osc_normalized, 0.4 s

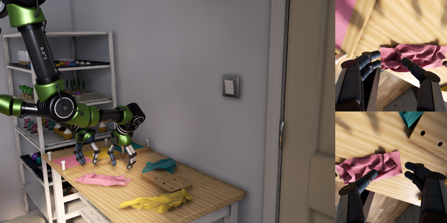R 448 -95 862, 0 0 -100, 49 -87 0, 60, tips 0 -39 146, 12 38 146, -12 37 147. L 358 57 855, 3 -6 -100, 51 -86 7, 45, tips 0 32 145, 12 -31 147, -12 -29 146. Base. Camera -204 -1303 1383, 59 78 -21, 80 -60 -3

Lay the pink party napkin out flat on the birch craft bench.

[-0.008, -0.057, 0.037, 0.001, 0.001, -0.076, 0.04, 0.000, 0.000, 0.000, 0.000, 0.000, 0.000, 0.000, 0.000, 0.000, 0.022, 0.002, -0.029, -0.112, -0.062, -0.022, 0.46, 0.000, -0.038, -0.013, 0.000, 0.029, -0.007, 0.000, 0.029, -0.007, 0.000, 0.000, 0.000]
